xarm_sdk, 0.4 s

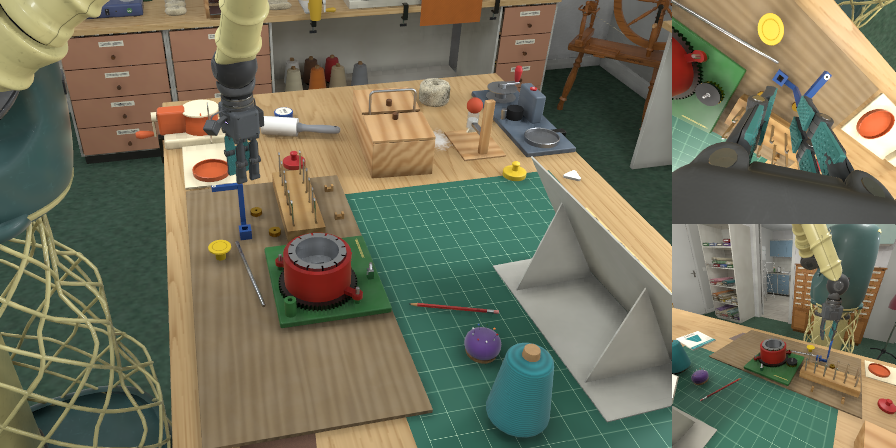R 510 -60 173, 0 -1 -100, -17 98 0, 30. Base. Camera 218 -1276 919, 31 75 -58, 92 -38 0
arm.set_servo_cartesian([510.3, -60.3, 173.2, -179.7, -0.1, -170.0])
arm.set_gripper_position(227)
base.move(0.0, 0.0, 0.0)

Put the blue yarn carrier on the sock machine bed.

arm.set_servo_cartesian([495.4, -34.4, 162.0, -180.0, -0.1, -185.0])
